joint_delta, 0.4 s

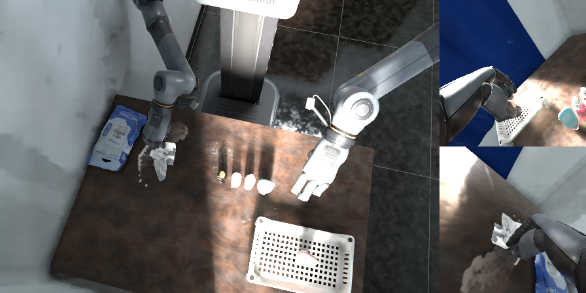R joints -14 25 -36 115 -24 -64 58, 450 -181 21, 10 -5 -99, 97 -21 10, 0, tips 14 39 124, 24 50 125, 6 49 125, -13 48 121. L joints 38 99 -61 134 22 -32 76, 542 243 251, 26 -6 -96, -93 25 -26, 30, tips 17 -23 123, 26 -70 124, 6 -70 125, -13 -40 66. Torso joints 705. Camera 762 92 1019, -33 -8 -94, -23 97 0

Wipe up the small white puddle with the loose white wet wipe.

R441507478546461478524500t504508498i500496498m500497498r500500500 L501501500501502500499501t500500500i500500500m500500500r500500500 T499
